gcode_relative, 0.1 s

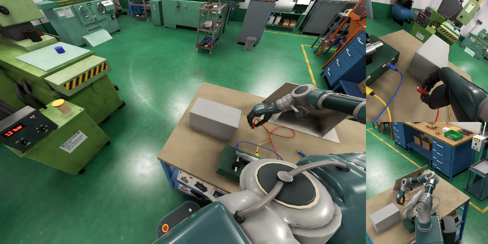R 264 -552 107, -7 9 -99, 80 60 0, 9, tips 15 34 124, 24 59 125, 6 58 125, -10 43 56, -22 42 51. Base. Head -30 52. Camera 118 -42 617, 53 -30 -79, -50 -87 0

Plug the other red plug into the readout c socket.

G91 G1 X-0.7 Y-0.8 Z-0.3 A0.0 B0.0 C0.0 S0.0
M100 (base) -0.5 -0.4 0.0
